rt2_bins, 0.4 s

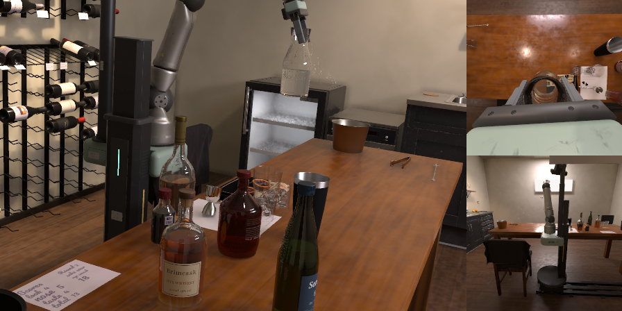R 92 -516 1271, 4 -36 -93, -99 -10 0, 68. Base. Camera -1734 -1134 1331, 88 40 -24, 43 -90 8

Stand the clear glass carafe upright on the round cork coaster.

0 55 104 133 127 128 96 122 128 128 128
